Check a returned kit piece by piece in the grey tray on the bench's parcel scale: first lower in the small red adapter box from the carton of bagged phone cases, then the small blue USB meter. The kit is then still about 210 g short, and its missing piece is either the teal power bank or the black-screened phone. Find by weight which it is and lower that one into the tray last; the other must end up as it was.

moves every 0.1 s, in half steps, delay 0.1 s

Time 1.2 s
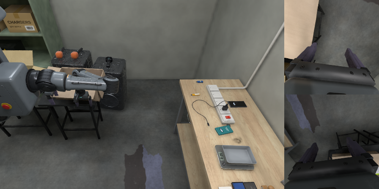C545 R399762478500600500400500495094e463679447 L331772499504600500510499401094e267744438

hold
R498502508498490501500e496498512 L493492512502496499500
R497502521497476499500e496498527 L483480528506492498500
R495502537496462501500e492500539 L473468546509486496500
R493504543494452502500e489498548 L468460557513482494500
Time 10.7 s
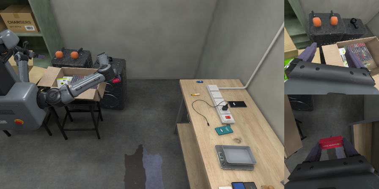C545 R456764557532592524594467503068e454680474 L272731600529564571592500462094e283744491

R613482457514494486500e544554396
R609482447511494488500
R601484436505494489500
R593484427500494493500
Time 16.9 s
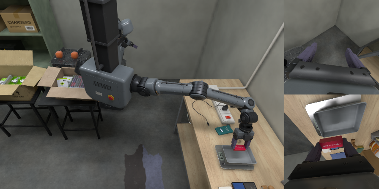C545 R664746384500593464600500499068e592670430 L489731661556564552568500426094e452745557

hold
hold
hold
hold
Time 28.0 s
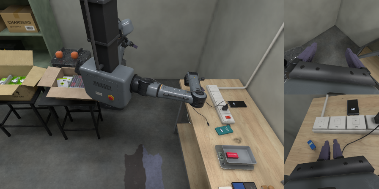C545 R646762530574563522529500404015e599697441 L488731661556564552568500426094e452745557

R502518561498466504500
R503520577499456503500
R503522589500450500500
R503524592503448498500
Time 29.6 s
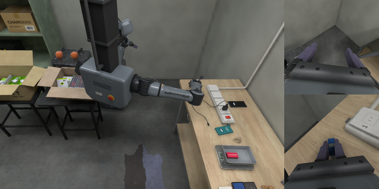C545 R649781564550563560577500436023e600707453 L488731661556564552568500426094e452745557

hold
R497476499500500500490
R492452496
R490438478500504500500
R488436453499510503500
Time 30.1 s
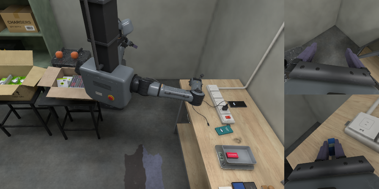C545 R648774563550563560577500436023e600705451 L488731661556564552568500426094e452745557

R486452421499516503500
R485472397498520501500
R486484385497522502500
R487486382499522503500
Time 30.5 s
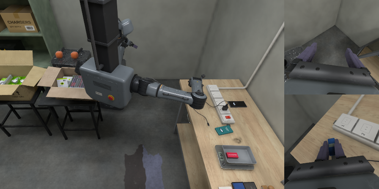C545 R645765544556564552568500427023e598697437 L488731661556564552568500426094e452745557

R488486381498522501500e463464419
R490488380498522501500
R493490380500522500500
R496492378500522500500
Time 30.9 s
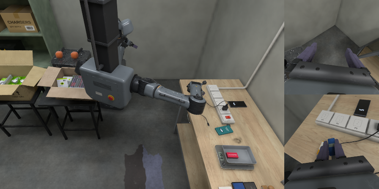C545 R643761518564564542555500416023e590688420 L488731661556564552568500426094e452745557

R500492380500522500500
R503492381500520500500e441466440
R504494380500520500500e434466440
R506496379501520502500e435468449
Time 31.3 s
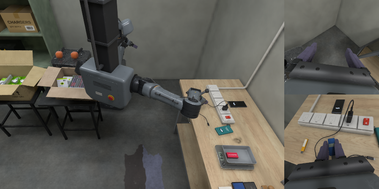C545 R643760491570564531540500409023e577679405 L488731661556564552568500426094e452745557

R509496379500520500500e434468455
R511496382500518500500e437472463
R513498381500518500500e439478466
R516498379500518500500e442482471
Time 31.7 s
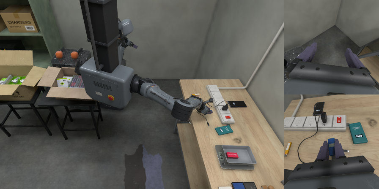C545 R645759464574565521526501404023e563672395 L488731661556564552568500426094e452745557

R516498379499518498500e449484476
R516498379499518498500e455488482
R516500382500518500500e457492483
R517500384500518500500e473482496
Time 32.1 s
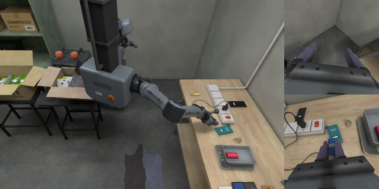C545 R648759438576564510513500401023e551668389 L488731661556564552568500426094e452744557

R517500388499516498500e493458514
R515498399499514496500e512446528
R511498426501512497500e519456528
R507498450499508498500e517472522
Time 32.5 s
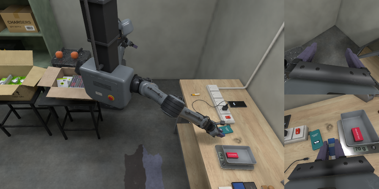C545 R652758414578563501501500400023e549660391 L488731661556564552568500426094e452745557

R503500476e510486512
R500500493500502500500
hold
hold
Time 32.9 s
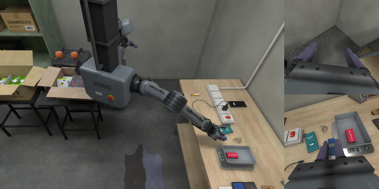C545 R652758409578563499498500400023e551656394 L488731661556564552568500426094e452744557

R518500488e518496512
R538502475e537496523
R558502461500498500500
R572502450
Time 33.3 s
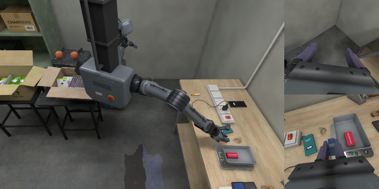C545 R658759406578563499499500400023e555656397 L488731661556564552568500426094e452745557

R580504443
R586504441
R585508444
R578518451
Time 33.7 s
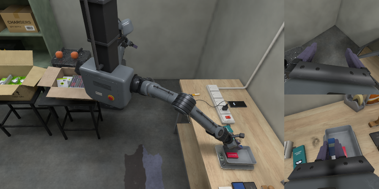C545 R676760393578563500499500400023e565664399 L488731661556564552568500426094e452745557

R557536467e538568506
R538550482e527566504
R521552491
R509546499
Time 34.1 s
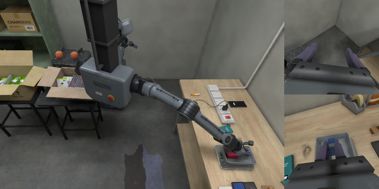C545 R688768387578563500499501400023e574678401 L488731661556564552568500426094e452744557

R503536501
R501526502500500500515
R500514500500500500511
hold
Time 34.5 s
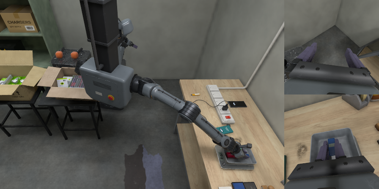C545 R689775387578563500499500400023e577685403 L488731661556564552568500426094e452744557

hold
hold
hold
hold
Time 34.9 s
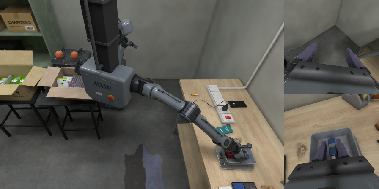C545 R689776387578563500499500400034e577685403 L488731661556564552568500426094e452744557

hold
R500480500
R500456500500500500504
R495440503
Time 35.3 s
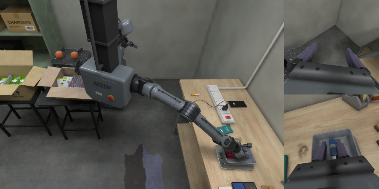C545 R689772387578563500499500400034e576684403 L488731661556564552568500426094e452744557

R488434518500500500521
R472440540
R458450564501502502538
R449464579
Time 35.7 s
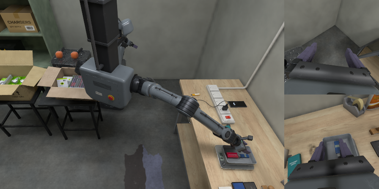C545 R684759393578563499499500400053e571671401 L489731661556564552568500426094e452744557

R444476585499498503521e463452495
R441492589499492503500
R440508590499486503504
R440520590501482502500
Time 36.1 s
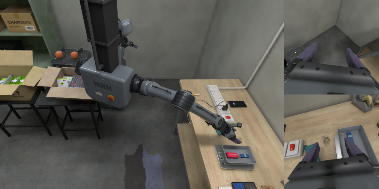C545 R671755412577564501502500400086e563660400 L488731661556564552568500426094e452745557

R441526589501478502500
R446530581500476500500
R454530571502478499500e500510493
R466524554502484499500
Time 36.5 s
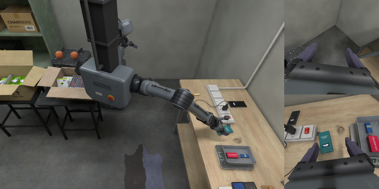C545 R659760431575564513518499402086e561657400 L488731661556564552568500426094e452745557

R477516534500490500500
R489510517500494500500
hold
hold
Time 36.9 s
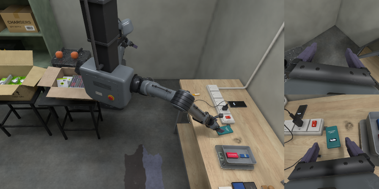C545 R655764437575564519525500403086e562659399 L488731661556564552568500426094e452745557

hold
R514510503
R530522506500500500497
R542530509
R545532511
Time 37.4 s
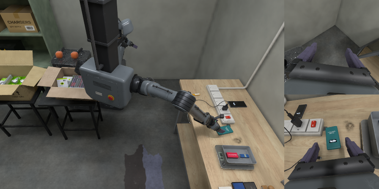C545 R658766438574564519525500403086e565662400 L488731661556564552568500426094e452745557

R545534511
R543536510500500500497
R534536508
R525534505
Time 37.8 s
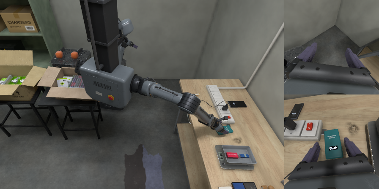C545 R668774440574564519525500403080e574670404 L488731661556564552568500426094e452745557

R514530503
R507524503
R503512501
hold
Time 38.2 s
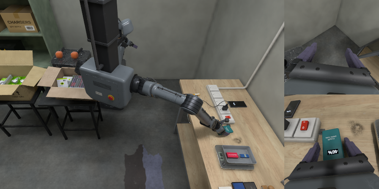C545 R672780441574564519525500403080e579675408 L488731661556564552568500426094e452745557

hold
R499500498500500500475
hold
R500500500
hold
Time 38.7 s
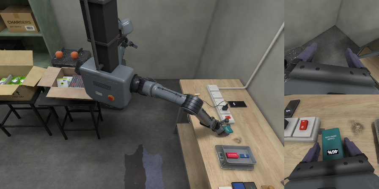C545 R672781441574564519525500403078e579675408 L488731661556564552568500426094e452745557

hold
hold
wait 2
R500478500e484490487
R500452500
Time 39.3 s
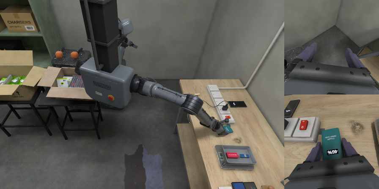C545 R672781441574564519525500403065e579675408 L488731661556564552568500426094e452745557

R502434492500502500500
R500428478
R497436449500506500500
R494454415500512500500
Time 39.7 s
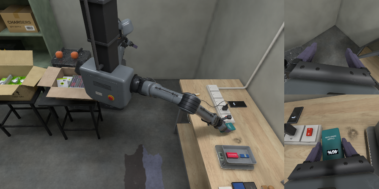C545 R672768439574564519524500403065e572668404 L488731661556564552568500426094e452745557

R493470395500514500500e460480476
R492480386500516500500
R492484383500518500500
R491486384500516500500
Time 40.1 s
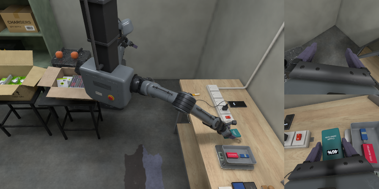C545 R670761417576565511514500401065e564663399 L488731661556564552568500426094e452744557

R491488391501516497500
R493488402501514497500
R494490425500510500500e484506487
R497490449499508498500
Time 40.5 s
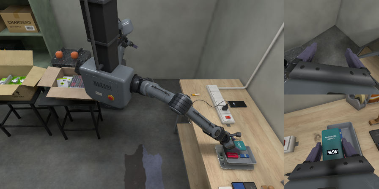C545 R668758393577564502502500400065e559662396 L488731661556564552568500426094e452744557

R498496475
hold
hold
hold
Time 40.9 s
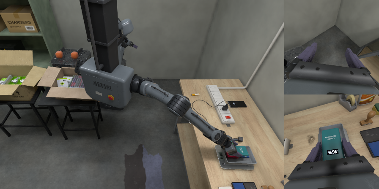C545 R667757386577564499499500400065e557663394 L488731661556564552568500426094e452744557

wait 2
R510518501
R517540501500498500500
R516548502
R512544500
